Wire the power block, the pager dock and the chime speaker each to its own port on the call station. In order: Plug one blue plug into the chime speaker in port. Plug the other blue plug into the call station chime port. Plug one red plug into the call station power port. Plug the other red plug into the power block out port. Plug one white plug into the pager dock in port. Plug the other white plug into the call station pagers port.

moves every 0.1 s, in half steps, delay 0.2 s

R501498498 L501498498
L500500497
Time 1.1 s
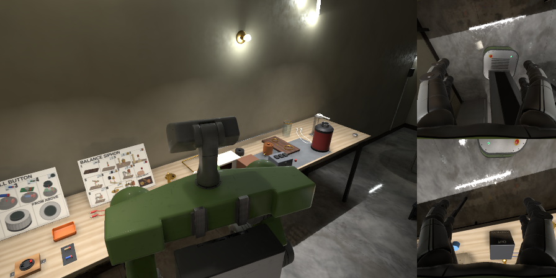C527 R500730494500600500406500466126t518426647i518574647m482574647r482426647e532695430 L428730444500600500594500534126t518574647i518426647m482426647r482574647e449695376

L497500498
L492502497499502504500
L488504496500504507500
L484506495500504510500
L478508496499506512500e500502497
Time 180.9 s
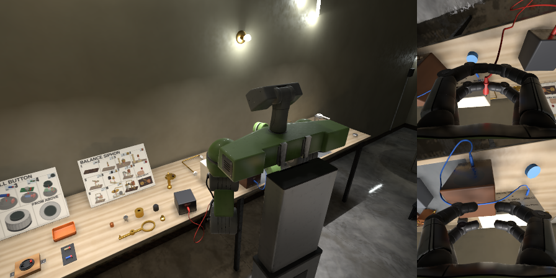C527 R564712602483593533411500455026t518479631i518521631m482521630r482479630e592705526 L511727560490595529405500470000t518506629i518497629m482490629r482510629e514701472

B501491502
B501493502
B501494501
B500495501
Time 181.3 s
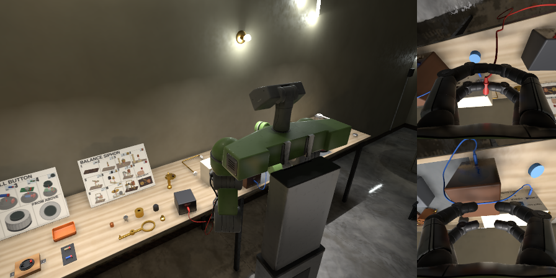C527 R566712604483593533411500454026t518479631i518521631m482521630r482479630e595705529 L514727562490595529405500469000t518506629i518497629m482490629r482510629e518701474

B500497501
hold
B500499500
B500498500
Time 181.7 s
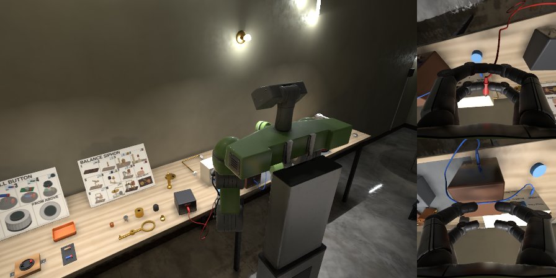C527 R567713606483593533411500454026t518479631i518521631m482521630r482479630e597705530 L516727563490595529405499469000t518506629i518497629m482490629r482510629e519701475

B500496501
B501495501
B501494502
B501493502
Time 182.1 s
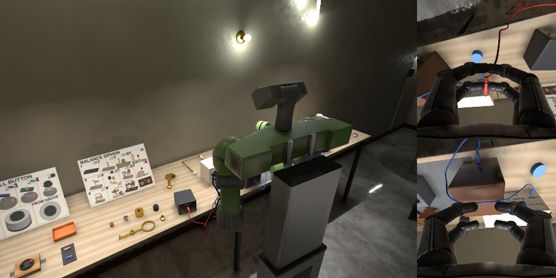C527 R568712606483593533411500454026t518479631i518521631m482521630r482479630e597705530 L516727563490595529405500469000t518506629i518497629m482490629r482510629e520701476

B501491502
B501490502
B501490503
B501490503
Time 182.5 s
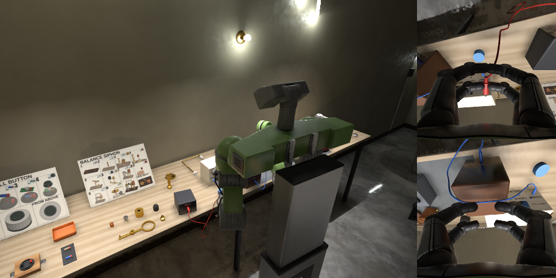C527 R569712608483593533412500453026t518479631i518521631m482521630r482479630e599705532 L518727565490595529405500468000t518506629i518497629m482490629r482510629e523701477

B501490502
B501490502
B501490502
B501491503
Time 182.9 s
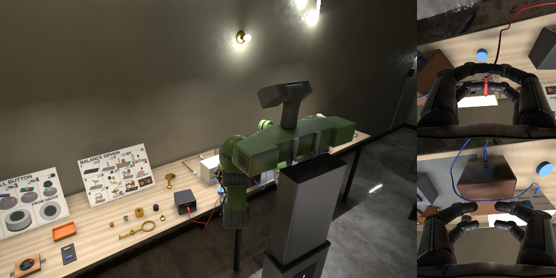C527 R572712610483593532412500452026t518479631i518521631m482521630r482479630e603705535 L521727567490595529405500468000t518506629i518497629m482490629r482510629e526701479

B501492502
B501493502
B500495501
B500497501
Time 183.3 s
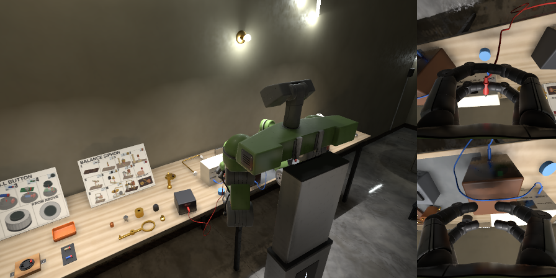C527 R574712612482593532412500452026t518479631i518521631m482521630r482479630e605705537 L524727569489595529406499467000t518506629i518497629m482490629r482510629e529701481

B500498500
hold
B500498500
B501497501
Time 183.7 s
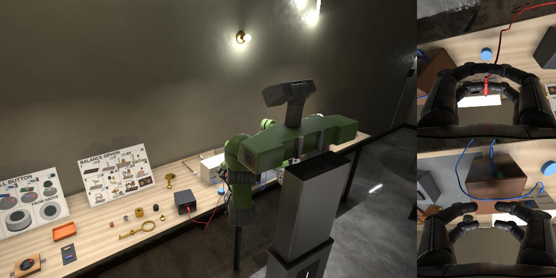C527 R575712613482593532412500452026t518479631i518521631m482521630r482479630e607705538 L525727569489595529406499467000t518506629i518497629m482490629r482510629e530701482

B501496502
B501494502
B500492502
B501491502
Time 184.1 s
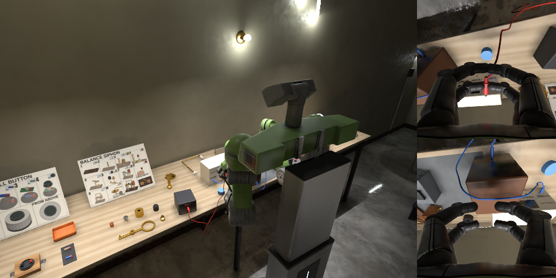C527 R576712614482593532413500451026t518479631i518521631m482521630r482479630e607705539 L525727570489595529406500467000t518506629i518497629m482490629r482510629e531701482

B501491502
B501490502
B501490502
B501490503
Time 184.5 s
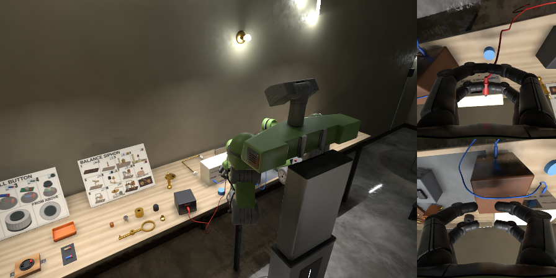C527 R578712616482593532413500451026t518479631i518521631m482521630r482479630e611705542 L528727572489595529406500466000t518506629i518497629m482490629r482510629e535701485

B501490503
B501490502
B501491502
B501492502
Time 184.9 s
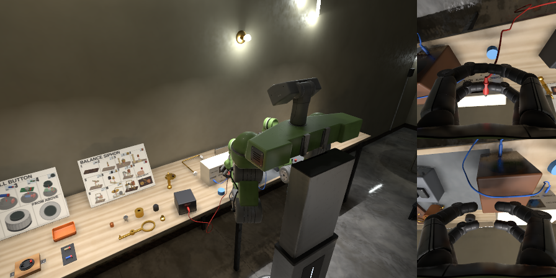C527 R580712618482593532413500450026t518479631i518521631m482521630r482479630e613705544 L530727574489595529406500465000t518506629i518497629m482490629r482510629e538701486

B501493502
B501494501
B500495501
hold
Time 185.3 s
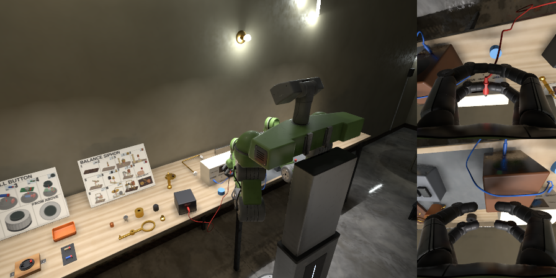C527 R583712620482593532414500450026t518479631i518521631m482521630r482479630e615705546 L533727575489595529406499465000t518506629i518497629m482490629r482510629e540701488

hold
B501498501
B501494502
B501490503
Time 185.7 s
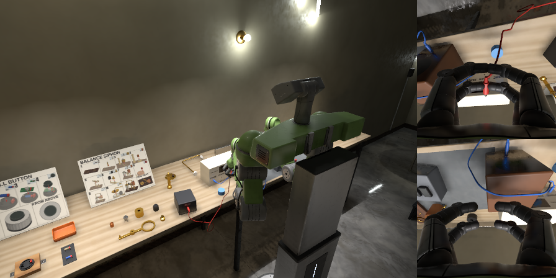C527 R584712621481593532414500450026t518479631i518521631m482521630r482479630e616705547 L534727576489595529406499465000t518506629i518497629m482490629r482510629e542701488

B501487503
B502485503
B502485503
B501487503
